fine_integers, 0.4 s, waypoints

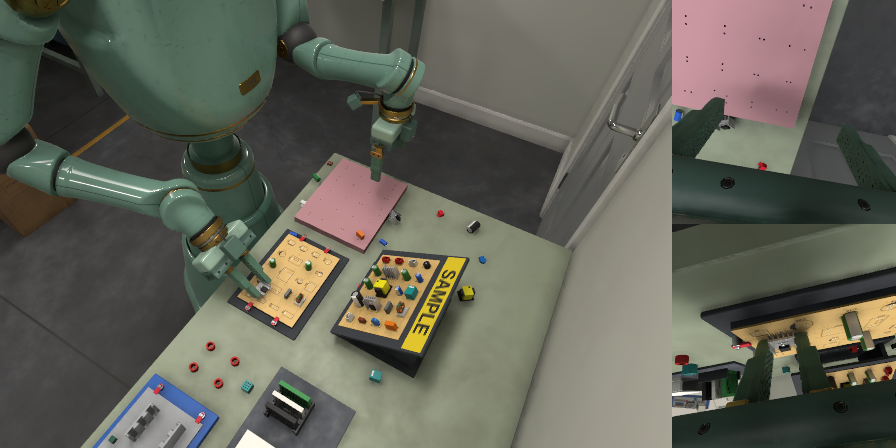R 306 -241 830, 71 0 -70, 0 100 0, 23. L 389 134 897, 0 0 -100, 0 100 0, 110. Base. Camera 650 -555 1585, -30 54 -79, 86 51 1
30604,-24136,83020,-43,23502,-46,2342,38884,13431,89712,0,-31411,-8,11000,0,0,0

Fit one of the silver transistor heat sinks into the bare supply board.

30776,-24034,86220,686,23960,266,1957,38898,13467,89701,2,-31411,-5,11000,-1,0,0
